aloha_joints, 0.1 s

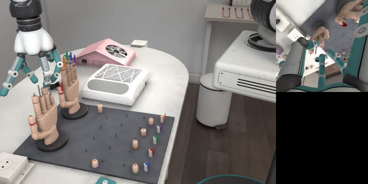R joints -38 51 61 1 70 -157, 592 427 227, -4 0 -100, -97 -25 4, 33, tips 0 -24 147, 112 -37 129, 15 20 146, -14 20 146, -113 -37 129. Torso joints 683. Camera -13 907 598, 44 -74 -50, -86 -51 -1
[-0.667, 0.883, 1.068, 0.023, 1.220, -2.733, 0.21, 0.000, -0.024, 0.147, 0.112, -0.037, 0.129, 0.015, 0.020, 0.146, -0.014, 0.020, 0.146, -0.113, -0.037, 0.129, 0.683]

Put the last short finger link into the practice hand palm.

[-0.666, 0.832, 1.083, 0.023, 1.258, -2.733, 0.21, 0.000, -0.025, 0.146, 0.112, -0.036, 0.130, 0.015, 0.021, 0.146, -0.015, 0.021, 0.147, -0.112, -0.036, 0.130, 0.683]
